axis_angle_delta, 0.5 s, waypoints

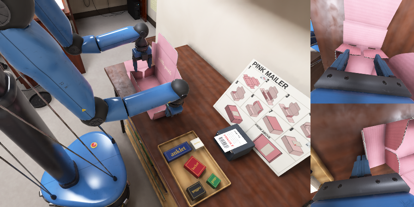R 490 -181 50, 2 24 -97, 3 97 24, 3. L 497 155 83, 1 0 -100, 100 -3 1, 74. Base. Camera 172 -641 764, 30 58 -76, 90 -43 3

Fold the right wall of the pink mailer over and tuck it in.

right position: 0.0 0.1 0.6; rotation: 0.75 0.49 0.44 1.5; gripper: 0.5
left position: 0.6 0.1 -0.2; rotation: 0.08 0.25 0.96 0.5; gripper: 7.4
base: 0.0 0.0 0.0
